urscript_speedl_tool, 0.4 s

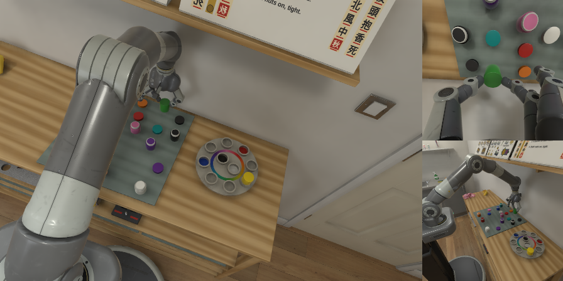R -33 810 706, 3 100 9, -95 0 31, 36, tips 0 -30 176, 30 94 177, 0 29 178, -30 94 176. Base. Camera 926, 16 82 54, 98 -19 0

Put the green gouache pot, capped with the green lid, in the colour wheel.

speedl(in_tool([0.069, -0.119, -0.021, 0.01, 0.01, -0.04]), a=5)
rq_move(220)
set_thumb([0.000, -0.002, 0.000])
set_index([0.000, 0.000, 0.000])
set_middle([0.000, 0.000, 0.000])
set_ring([0.000, 0.000, 0.000])
set_base([0.000, 0.000, 0.000])
